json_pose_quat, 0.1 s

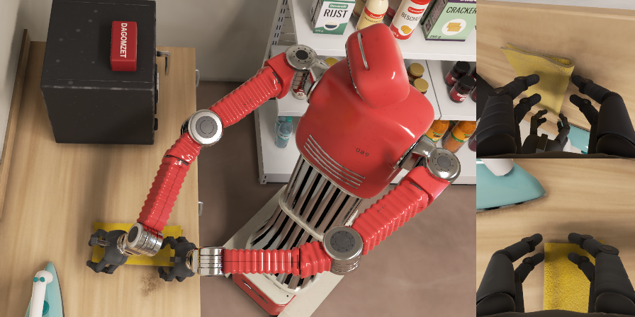R 758 -320 937, 31 -51 -80, -72 -67 15, 40, tips 18 -28 147, 18 28 147, -18 29 147, -18 -28 146. L 628 -169 935, 8 -56 -82, 68 64 -37, 50, tips 18 33 147, 18 -33 147, -18 -33 147, -18 33 147. Camera 1056 230 2513, -45 -26 -86, -66 74 12
{"right": {"position": [0.758, -0.320, 0.937], "rotation": [0.189, 0.879, -0.357, 0.254], "gripper": 0.040, "thumb": [0.018, -0.028, 0.147], "index": [0.018, 0.028, 0.147], "middle": [-0.018, 0.029, 0.147], "ring": [-0.018, -0.028, 0.146]}, "left": {"position": [0.628, -0.169, 0.935], "rotation": [0.146, 0.337, 0.893, -0.261], "gripper": 0.050, "thumb": [0.018, 0.033, 0.147], "index": [0.018, -0.033, 0.147], "middle": [-0.018, -0.033, 0.147], "ring": [-0.018, 0.033, 0.147]}}

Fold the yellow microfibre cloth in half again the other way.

{"right": {"position": [0.763, -0.314, 0.956]}, "left": {"position": [0.630, -0.166, 0.943], "rotation": [0.147, 0.337, 0.893, -0.261], "gripper": 0.051, "thumb": [0.018, 0.034, 0.146], "index": [0.018, -0.033, 0.146], "ring": [-0.018, 0.033, 0.146]}}
